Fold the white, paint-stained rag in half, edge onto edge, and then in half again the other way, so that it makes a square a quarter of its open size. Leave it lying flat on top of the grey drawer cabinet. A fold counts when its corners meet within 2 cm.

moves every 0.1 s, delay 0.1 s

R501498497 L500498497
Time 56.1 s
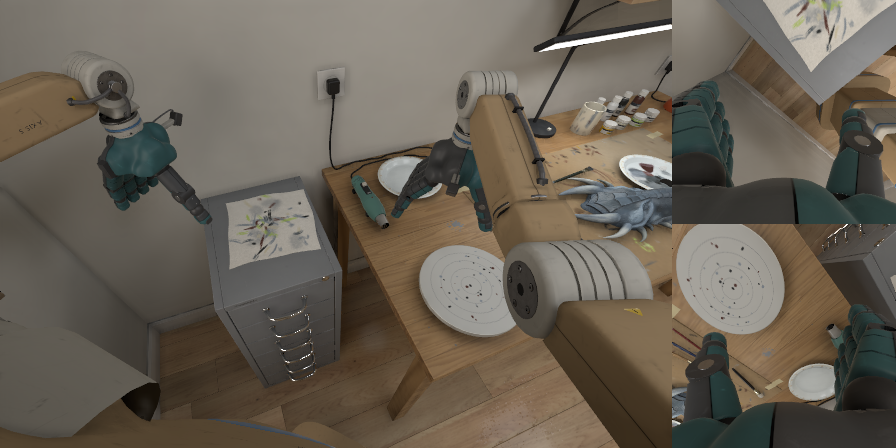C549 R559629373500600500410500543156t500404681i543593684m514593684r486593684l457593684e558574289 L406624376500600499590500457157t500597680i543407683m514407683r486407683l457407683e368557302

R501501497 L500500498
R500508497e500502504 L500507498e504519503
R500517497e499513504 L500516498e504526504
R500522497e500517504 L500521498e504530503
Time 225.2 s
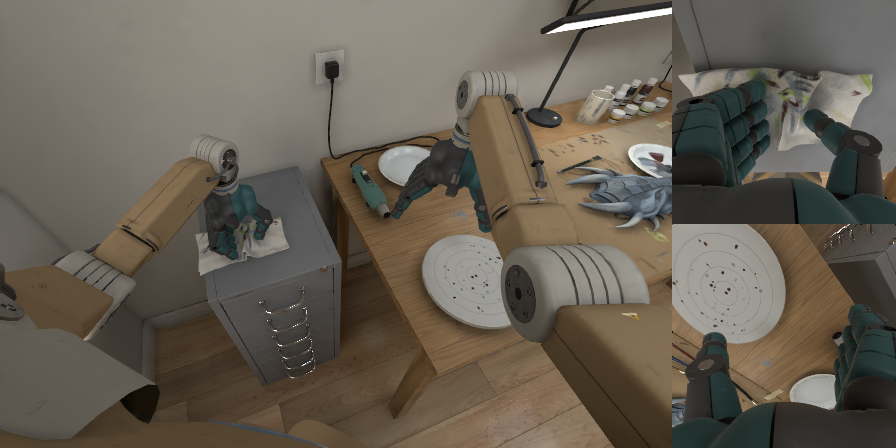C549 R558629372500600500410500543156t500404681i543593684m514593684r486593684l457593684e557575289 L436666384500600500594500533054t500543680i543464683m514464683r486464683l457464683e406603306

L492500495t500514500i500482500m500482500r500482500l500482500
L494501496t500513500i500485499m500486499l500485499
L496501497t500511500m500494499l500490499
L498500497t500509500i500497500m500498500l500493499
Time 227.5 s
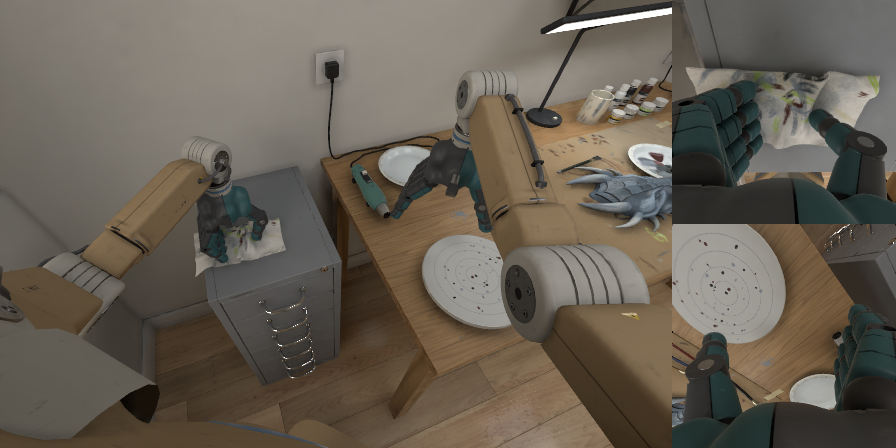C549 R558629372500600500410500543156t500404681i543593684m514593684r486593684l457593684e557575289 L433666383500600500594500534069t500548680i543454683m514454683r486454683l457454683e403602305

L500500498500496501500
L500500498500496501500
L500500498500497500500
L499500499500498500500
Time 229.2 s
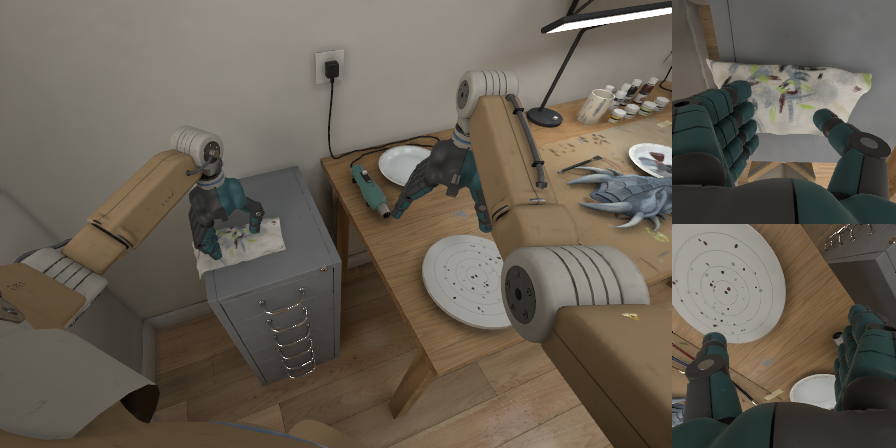C549 R558629371500600500410500543156t500404681i543593684m514593684r486593684l457593684e557575288 L430658381505600502592494539076t500552680i543451683m514451683r486451683l457451683e393597303

L475491489506502485500t500495500i500505500m500505500r500505500l500505500
L474494489506502484500t500495500i500505500m500505500r500505500l500505500
L474495489506502484500t500499500i500500501m500500501r500500501l500500501
L474497489507502484500t500493500i500502500m500502500r500502500l500502500
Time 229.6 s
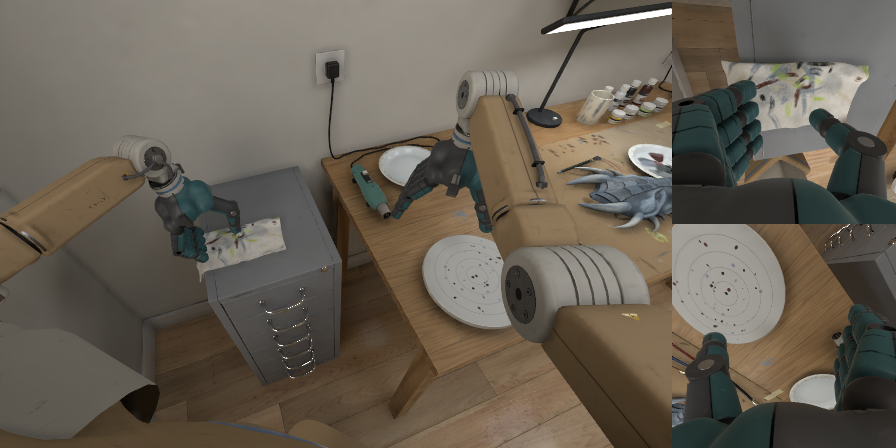C549 R559629372500600500410500543156t500404681i543593684m514593684r486593684l457593684e558575289 L420656378527596510589471534068t500549680i543455684m514455684r486455684l457455684e374582293

L472499490507502484500t500498500i500502500m500502500r500502500l500502500
L472500490506501485500t500494499i500503499m500503499r500503499l500503499
L474501490506501487500t500487498i500507499m500507499r500507499l500507499
L480503491505501490500t500500501i500501500m500501500r500501500l500501500
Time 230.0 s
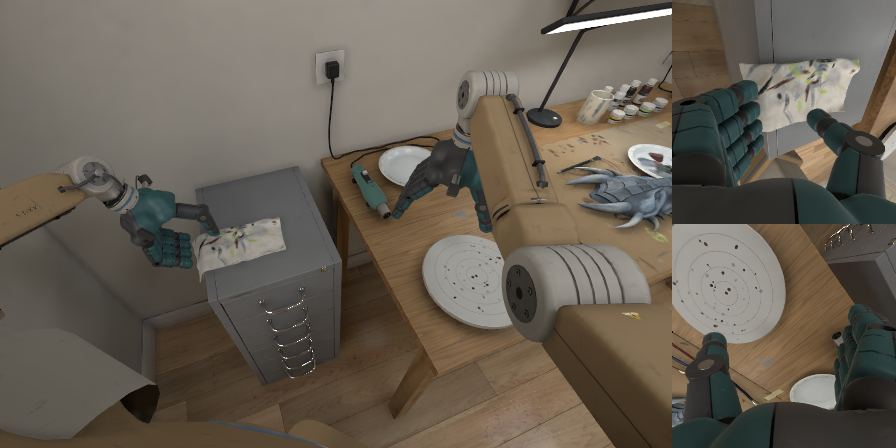C549 R559629372500600500410500543156t500404681i543593684m514593684r486593684l457593684e558575289 L409657374548586517581449529059t500543679i543458683m514458683r486458683l457458683e365571285

L485503493504501493500t500503501
L493501495502500496500
hold
hold
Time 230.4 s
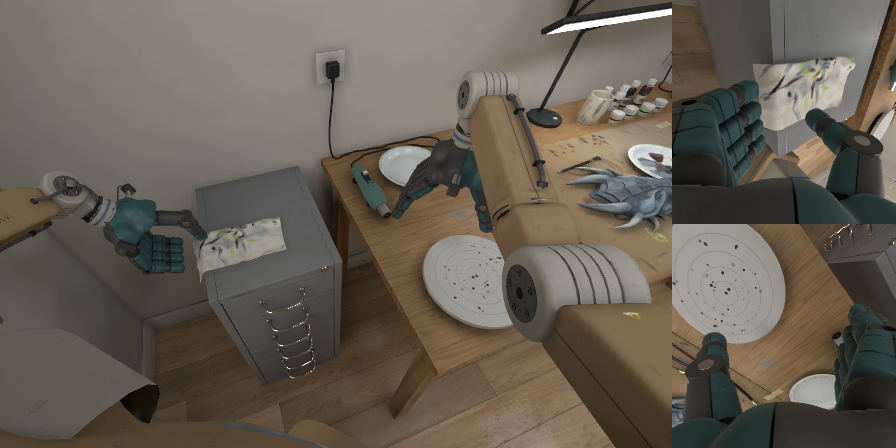C549 R559629372500600500410500543156t500404681i543593684m514593684r486593684l457593684e558575289 L405658373554582519577442526061t500545680i543458683m514458683r486458683l457458683e364571283

hold
hold
L497502497502500495500
L495507496504500489500
L494512496505500485500
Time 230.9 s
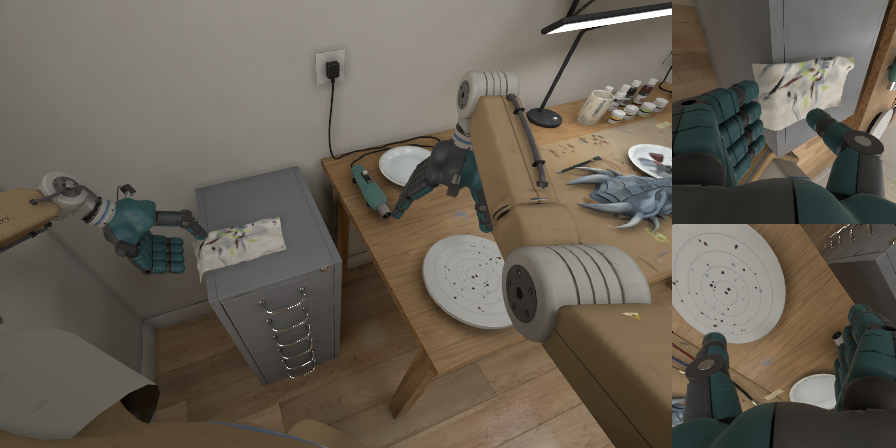C549 R559629372500600500410500543156t500404681i543593684m514593684r486593684l457593684e558575289 L404659372558579520574438525062t500545680i543458683m514458683r486458683l457458683e365574282

R500498498 L494515497506500484500
L494521498506500485500
L497526499505500488500
L507525501502500493500
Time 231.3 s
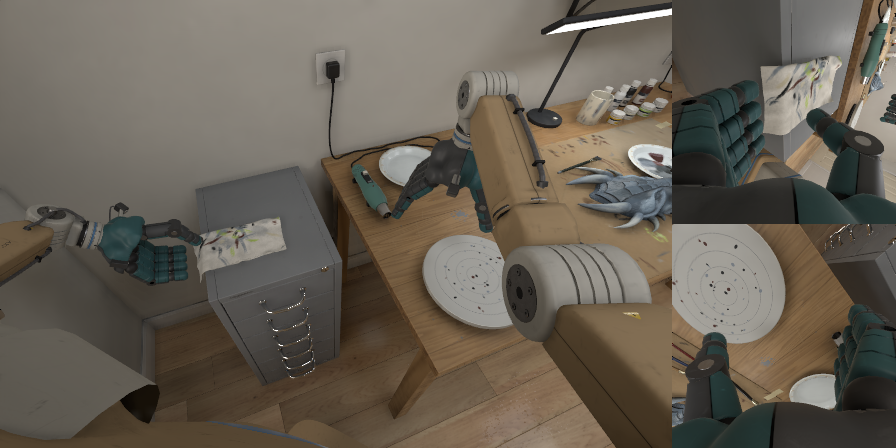C549 R559629372500600500410500543156t500404681i543593684m514593684r486593684l457593684e558575289 L402668372575561526558421520062t500545680i543458683m514458683r486458683l457458683e375588286

L517520504
L521509506500500501500
L520500506
L513497503
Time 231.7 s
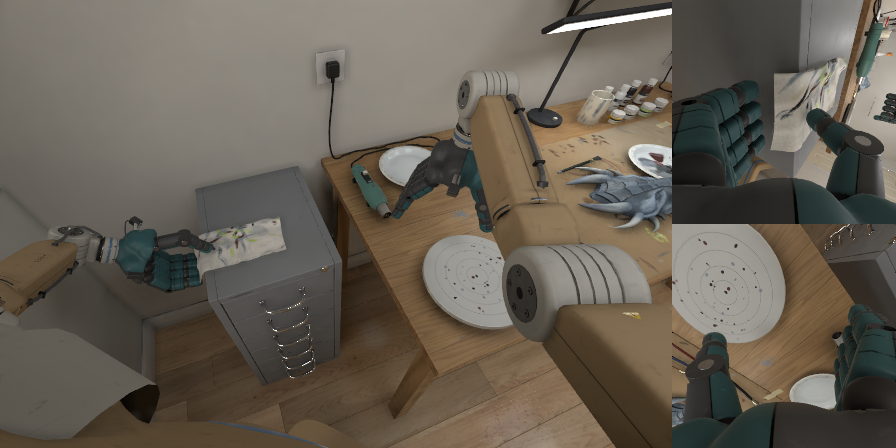C549 R559629372500600500410500543156t500404681i543593684m514593684r486593684l457593684e558575289 L409675374578557526554418519062t500545680i543458683m514458683r486458683l457458683e381594289

hold
hold
hold
L499493496501499500500t500497500i500503500m500503500r500503500l500503500
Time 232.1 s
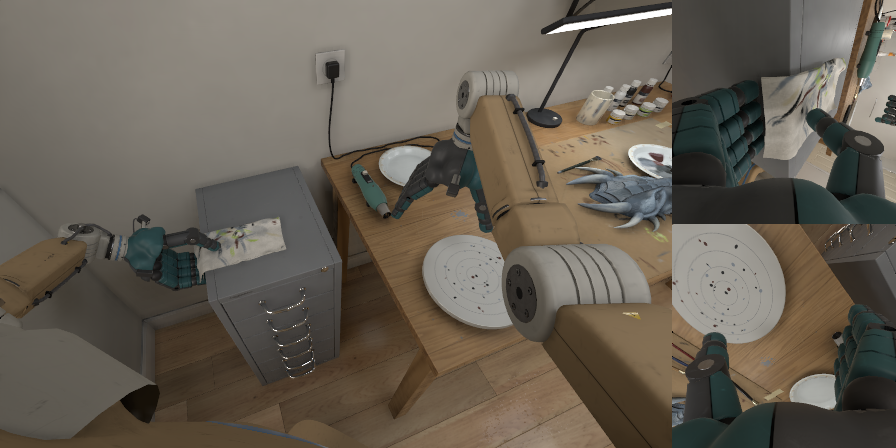C549 R559629372500600500410500543156t500404681i543593684m514593684r486593684l457593684e558575289 L411675375577558526554418519062t500545680i543458683m514458683r486458683l457458683e381594289

L498490492t500495500i500505500m500505500r500505500l500505500
L495489491
L492489493t500495500i500505500m500505500r500505500l500505500
L492490494t500495500i500505500m500505500r500505500l500505500
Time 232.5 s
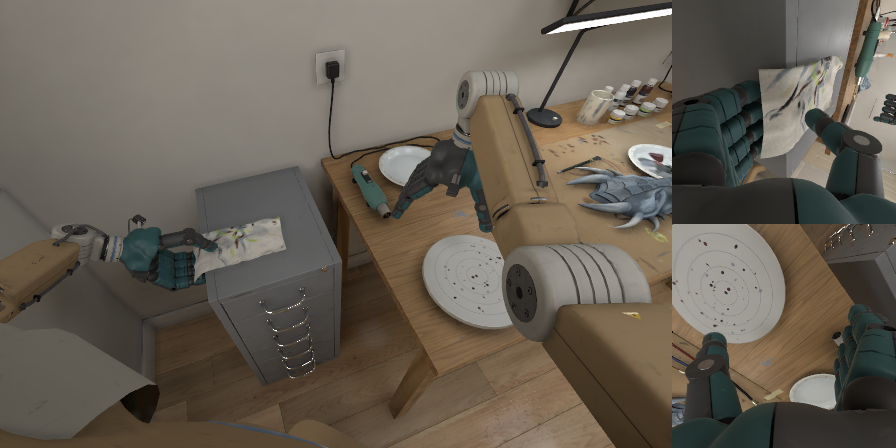C549 R559629372500600500410500543156t500404681i543593684m514593684r486593684l457593684e558575289 L409672373577557527554418519055t500542680i543462683m514462683r486462683l457462683e376591285

L493490495t500495500i500505500m500505500r500505500l500505500
L496491496t500495500i500505500m500505500r500505500l500505500
L499491497t500495500i500505500m500505500r500505500l500505500
L501492498t500495500i500505500m500505500r500505500l500505500
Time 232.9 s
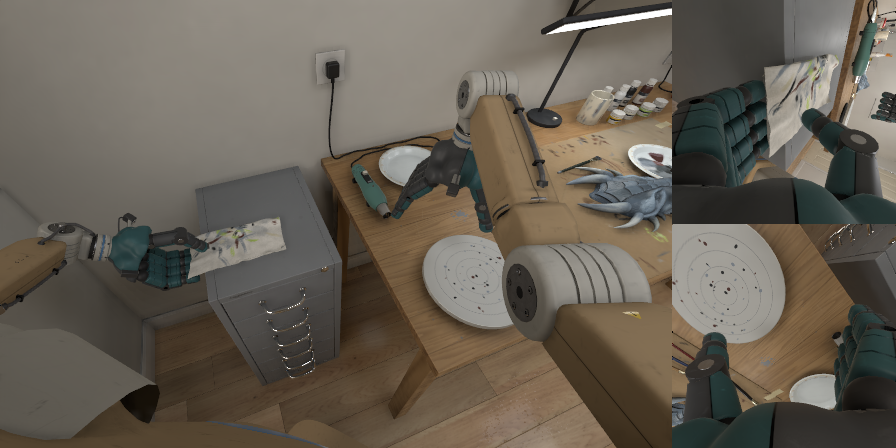C549 R559629372500600500410500543156t500404681i543593684m514593684r486593684l457593684e558575289 L406669371577557527554418519044t500537681i543468683m514468683r486468683l457468683e374589283

L501493498t500495500i500505500m500505500r500505500l500505500
L501494498t500495500i500505500m500505500r500505500l500505500
L501495499t500495500i500505500m500505500r500505500l500505500
Lt500495500i500505500m500505500r500505500l500505500
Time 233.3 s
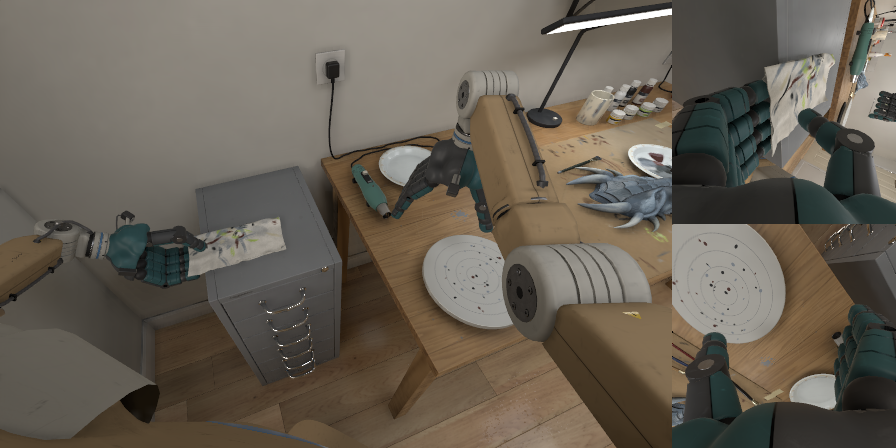C549 R559629372500600500410500543156t500404681i543593684m514593684r486593684l457593684e558575289 L406667371577557527554418519033t500532680i543474683m514474683r486474683l457474683e373588282

Lt500495500i500505500m500505500r500505500l500505500
Lt500495500i500505500m500505500r500505500l500505500
Lt500495500i500505500m500505500r500505500l500505500
Lt500495500i500505500m500505500r500505500l500505500
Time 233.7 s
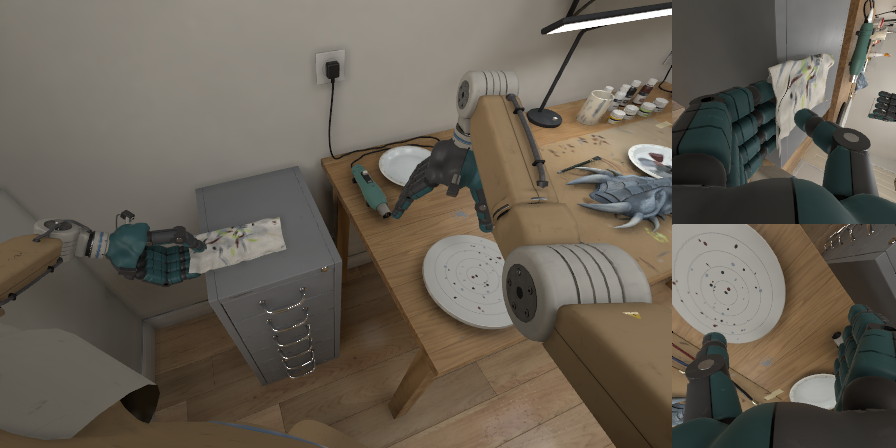C549 R559629372500600500410500543156t500404681i543593684m514593684r486593684l457593684e558575289 L406667371577557527554418519022t500527680i543480683m514480683r486480683l457480683e373588282

Lt500495500i500505500m500505500r500505500l500505500
Lt500495500i500505500m500505500r500505500l500505500
Lt500495500i500505500m500505500r500505500l500505500
Lt500495500i500505500m500505500r500505500l500505500
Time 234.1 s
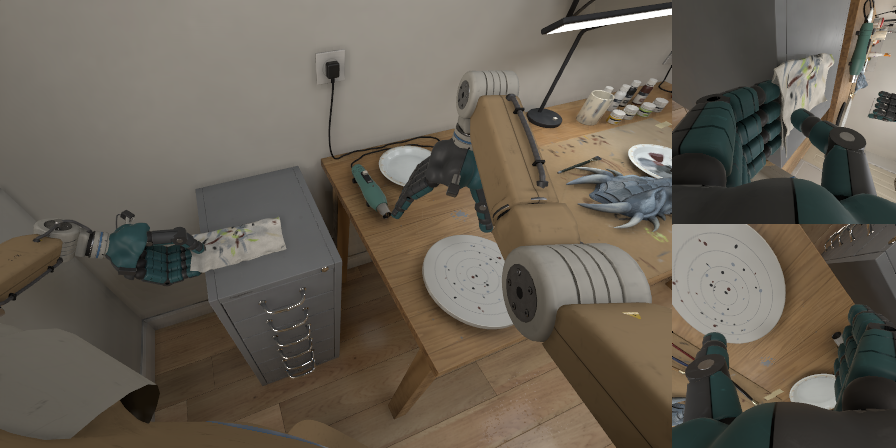C549 R559629372500600500410500543156t500404681i543593684m514593684r486593684l457593684e558575289 L406667371577557527554418519010t500522680i543486683m514486683r486486683l457486683e373588283

Lt500495500i500505500m500505500r500505500l500505500
Lt500495500i500505500m500505500r500505500l500505500
Lt500495500i500505500m500505500r500505500l500505500
Lt500495500i500505500m500505500r500505500l500505500
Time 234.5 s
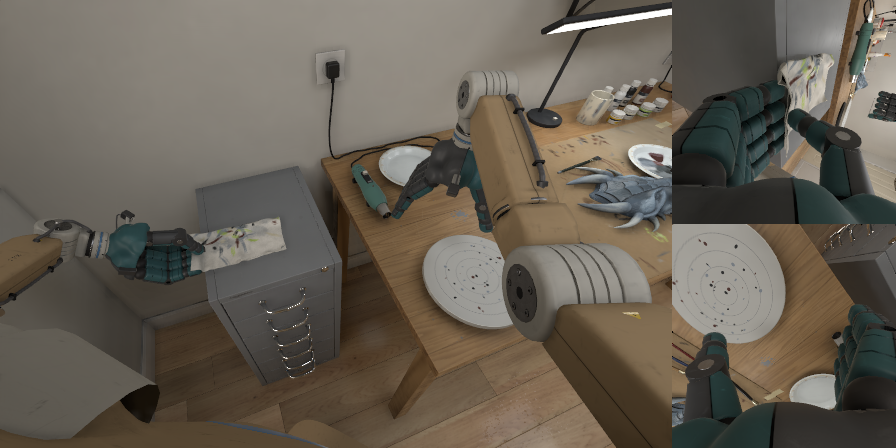C549 R559629372500600500410500543156t500404681i543593684m514593684r486593684l457593684e558575289 L406667371577557527554418519000t500516680i543493683m514493683r486493683l457493683e373588283

Lt500495500i500504500m500504500r500504500l500504500
Lt500497499i500501500m500501500r500501500l500501500
Lt500487495i500505498m500505498r500505498l500505498
L502495499500500501500t500478490i500510496m500510496r500510496l500510496
